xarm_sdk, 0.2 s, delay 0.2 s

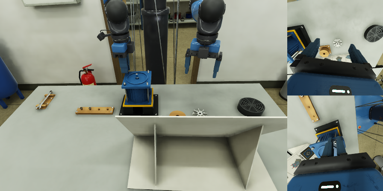R 421 -132 170, 0 0 -100, -99 16 0, 15. L 460 171 169, 0 0 -100, 34 94 0, 94. Camera 1042 -4 525, -78 -7 -63, -5 100 -6
right.set_servo_cartesian([420.8, -131.6, 170.0, -179.9, 0.3, -99.2])
right.set_gripper_position(137)
left.set_servo_cartesian([459.7, 171.1, 169.0, -179.9, 0.0, 160.3])
left.set_gripper_position(850)

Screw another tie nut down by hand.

right.set_servo_cartesian([423.8, -131.4, 170.3, -180.0, -0.2, -75.9])
left.set_servo_cartesian([459.7, 171.0, 169.1, -179.9, 0.0, 160.3])
